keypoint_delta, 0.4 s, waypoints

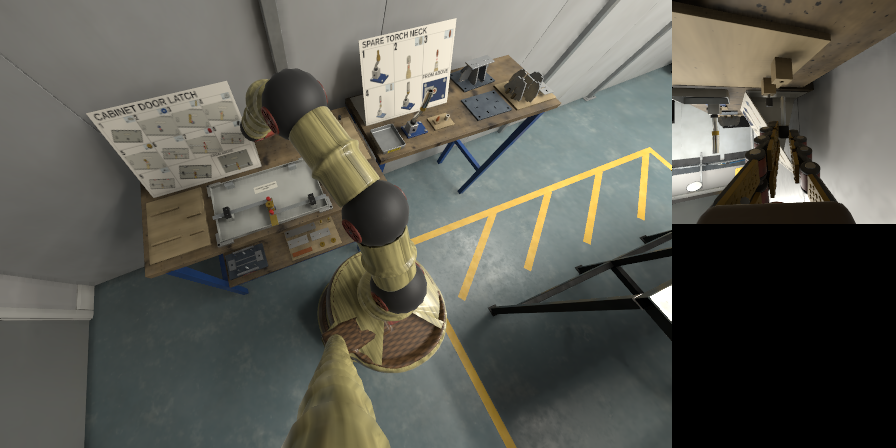R -70 635 749, 71 30 63, -66 -2 75, 12. Base. Camera 755, 0 92 39, 100 0 0

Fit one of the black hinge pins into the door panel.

R479458449433593493440583484 B500499500
